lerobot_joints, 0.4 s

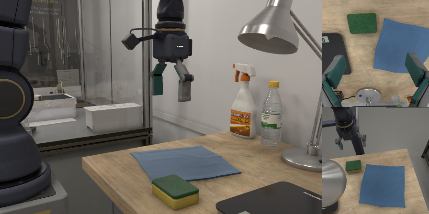R joints -9 7 1 113 0 60 11, 444 63 1092, 0 0 -100, 0 100 0, 96. Camera 90 -486 1192, 51 84 -18, 86 -52 0
{"j1.pos": -9.3, "j2.pos": 7.4, "j3.pos": 1.5, "j4.pos": 113.0, "j5.pos": -0.2, "j6.pos": 59.6, "j7.pos": 10.8, "grip.pos": 100}

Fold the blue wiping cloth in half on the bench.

{"j1.pos": -10.0, "j2.pos": 8.1, "j3.pos": 1.5, "j4.pos": 114.2, "j5.pos": -0.3, "j6.pos": 57.7, "j7.pos": 15.1, "grip.pos": 80}
